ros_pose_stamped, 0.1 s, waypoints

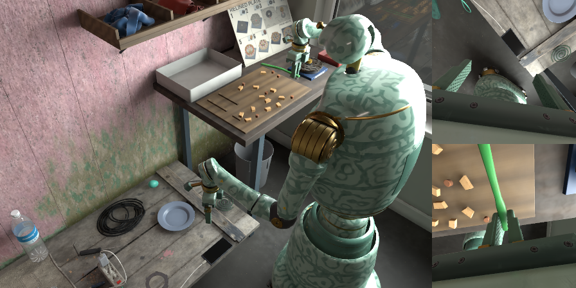R 445 -356 914, 1 1 -100, -10 -100 -1, 13. L 422 292 630, 0 0 -100, 47 -88 0, 110. Base. Camera -139 991 1746, 46 -60 -66, -80 -61 0
right_pose: {position: {x: 0.4454, y: -0.3563, z: 0.9142}, orientation: {x: -0.999, y: 0.048, z: -0.003, w: 0.003}}
right_gripper: {position: 0.0127}
left_pose: {position: {x: 0.4217, y: 0.2921, z: 0.6302}, orientation: {x: -0.970, y: -0.242, z: 0.001, w: 0.000}}
left_gripper: {position: 0.1100}
base: {forward: 0.0000, left: 0.0000, turn_left: 0.000}

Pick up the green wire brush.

right_pose: {position: {x: 0.4493, y: -0.4077, z: 0.9250}, orientation: {x: -1.000, y: 0.015, z: 0.001, w: 0.004}}
right_gripper: {position: 0.0001}
left_pose: {position: {x: 0.4214, y: 0.2919, z: 0.6303}, orientation: {x: -0.970, y: -0.242, z: 0.001, w: 0.000}}
base: {forward: 0.0000, left: 0.0005, turn_left: 0.000}
